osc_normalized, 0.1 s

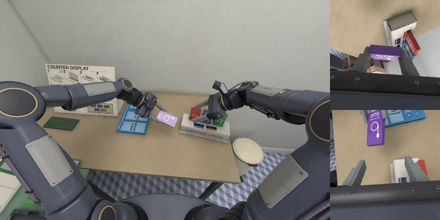R 465 -129 1004, 17 71 -69, 97 -24 0, 76. L 484 36 961, 0 -69 -73, 83 -40 38, 52. Base. Head 2 47. Camera 52 3 1467, 68 2 -73, 3 -100 0

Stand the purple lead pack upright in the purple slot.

[-0.011, -0.102, -0.002, 0.030, -0.016, -0.002, -0.38, -0.007, -0.050, 0.004, 0.031, -0.087, -0.042, 0.16, 0.000, 0.000, 0.000, 0.000, 0.000]
